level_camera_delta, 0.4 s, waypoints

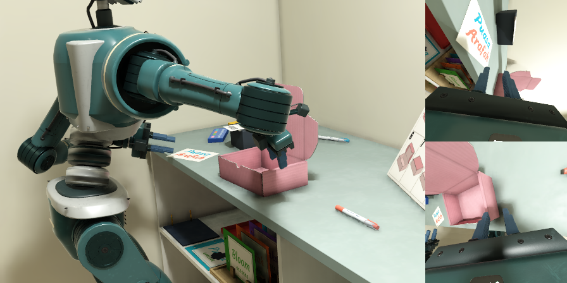R 129 426 1419, 16 83 53, 46 41 -79, 30. L -175 482 1860, 97 25 4, 26 -94 -22, 30. Base. Camera 1338, -2 25 97, 100 8 0

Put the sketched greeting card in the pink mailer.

L434541557477482467500 B500500500
